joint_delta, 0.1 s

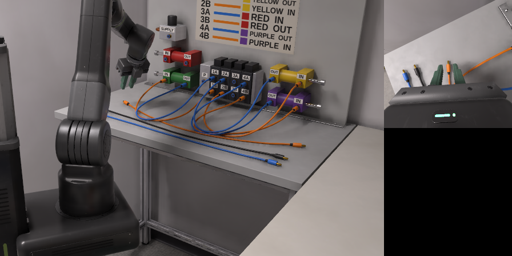R joints -62 35 76 25 48 -54, 331 535 80, -10 49 -87, 98 20 0, 24. Torso joints 366. Base. Camera -150 -1106 565, 39 85 -36, 91 -41 4

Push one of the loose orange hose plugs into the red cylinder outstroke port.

R501508505505489492500 B500500500
